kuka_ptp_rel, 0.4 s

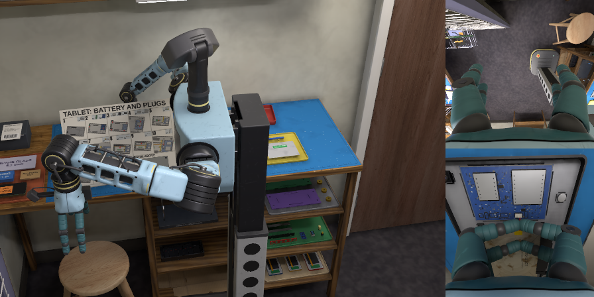R joints 55 96 -98 84 -81 50 72, 273 -599 851, -4 0 -100, -5 100 1, 0, tips 19 -6 108, 19 5 108, -19 6 108, -19 -5 108. L joints -1 121 20 96 123 -103 106, 388 409 1288, 0 0 -100, 0 -100 0, 112, tips 19 66 131, 19 -66 131, -19 -66 131, -19 66 131. Torso joints 789. Base. Camera 177 1414 2227, -11 -80 -59, -99 13 1

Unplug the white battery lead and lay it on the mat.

R: PTP_REL {A1 -0.10, A2 1.25, A3 -0.33, A4 0.95, A5 1.01, A6 -2.19, A7 -1.08}
R: GRIP(3.3)
R: SET_thumb({thumb_x 0.0, thumb_y -3.3, thumb_z 1.1})
R: SET_index({index_x 0.0, index_y 4.1, index_z 2.1})
R: SET_middle({middle_x 0.0, middle_y 4.2, middle_z 2.2})
R: SET_ring({ring_x 0.0, ring_y -4.2, ring_z 2.1})
